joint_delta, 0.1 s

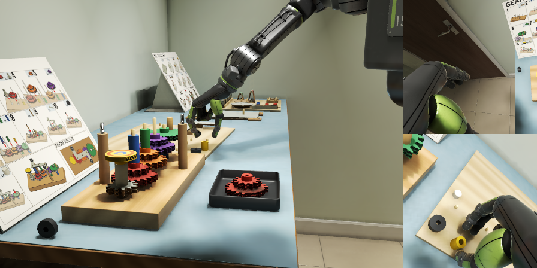R joints 72 115 -113 119 27 -32 79, 251 -553 880, 0 0 -100, 82 -57 0, 31, tips 15 24 125, 24 70 125, 7 70 125, -10 40 66, -21 39 60. L joints 107 6 -63 95 71 -116 80, 424 -45 1273, 0 0 -100, -100 0 0, 96, tips 15 12 123, 21 -106 124, 4 -106 125, -13 -107 122, -28 -104 102. Torso joints 474. Base. Camera 665 493 1108, -35 -91 -20, -93 36 0

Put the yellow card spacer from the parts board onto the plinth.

R508489483485488508510501t500500500i500500500m500500500l499500500 L500499500499500500500500
